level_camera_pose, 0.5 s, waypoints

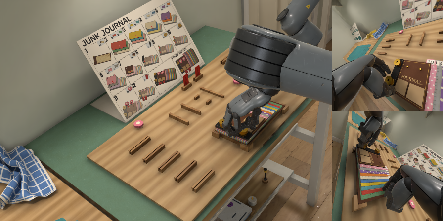R 197 735 975, -16 99 -1, -98 -16 -11, 0, tips 23 42 81, 24 49 124, 6 43 75, -13 40 67. L 112 708 805, 0 100 0, 98 0 19, 38, tips 17 -20 124, 26 -74 125, 6 -74 125, -13 -40 67. Base. Camera 1581, -9 61 79, 99 14 0
R549684494484599499402484489000t500500500i500500500m500500500r500500500 L528677451500600500598500519038t500500500i500500500m500500500r500500500 B500500500

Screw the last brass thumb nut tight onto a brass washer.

Rt500502499i500500499r500500501 L528677451500600500530500595037m500501500r500499500
